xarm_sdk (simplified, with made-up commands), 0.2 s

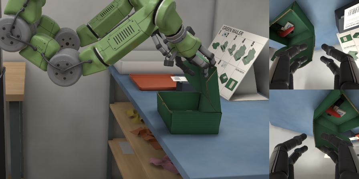R 561 -172 232, 62 34 -71, -57 82 -10, 35, tips 18 -26 146, 18 25 147, -18 25 146, -18 -26 147. L 550 157 226, 59 -27 -76, 50 86 8, 35, tips 19 26 147, 18 -25 147, -18 -25 147, -18 25 147. Base. Camera 162 -1470 531, 15 95 -27, 99 -14 5
right.set_servo_cartesian([561.0, -171.8, 231.5, -172.0, 44.2, -139.7])
right.set_gripper_position(233)
right.move_thumb(18.3, -25.7, 146.4)
right.move_index(18.4, 24.9, 146.7)
right.move_middle(-18.4, 25.3, 146.2)
right.move_ring(-18.4, -25.6, 146.5)
left.set_servo_cartesian([550.5, 156.6, 226.0, 173.8, 40.3, 145.9])
left.set_gripper_position(234)
left.move_thumb(18.7, 25.6, 146.7)
left.move_index(18.4, -25.1, 146.5)
left.move_middle(-18.4, -25.3, 146.6)
left.move_ring(-18.4, 25.3, 146.8)
base.move(0.0, 0.0, 0.0)

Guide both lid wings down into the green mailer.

right.set_servo_cartesian([560.2, -171.9, 232.0, -171.9, 44.2, -139.6])
right.set_gripper_position(235)
right.move_thumb(18.3, -25.8, 146.4)
right.move_index(18.4, 25.2, 146.1)
right.move_middle(-18.4, 25.6, 146.3)
right.move_ring(-18.4, -25.6, 146.3)
left.set_servo_cartesian([560.8, 152.5, 231.5, 172.1, 43.7, 139.4])
left.set_gripper_position(232)
left.move_thumb(18.7, 25.2, 146.3)
left.move_index(18.4, -24.3, 146.4)
left.move_ring(-18.4, 25.9, 146.2)
base.move(-0.1, 0.0, 0.0)
